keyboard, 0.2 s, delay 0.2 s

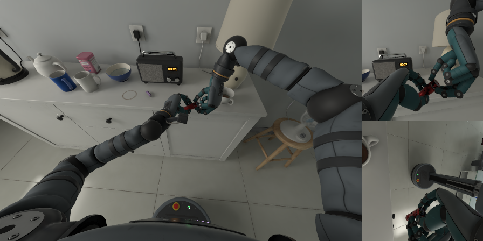R 68 352 356, -68 69 25, 36 61 -71, 18, tips 15 30 124, 24 63 126, 6 64 125, -9 41 58, -21 41 52. L 32 379 365, 61 68 41, 10 45 -89, 16, tips 15 -31 124, 23 -62 126, 6 -61 125, -10 -43 56, -22 -41 51. Camera 468, 0 79 61, 100 0 0

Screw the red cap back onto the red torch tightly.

R> d1 w1 k16 e17 j6 x14 L> d1 f1 s1 i7 q8 l3 x15
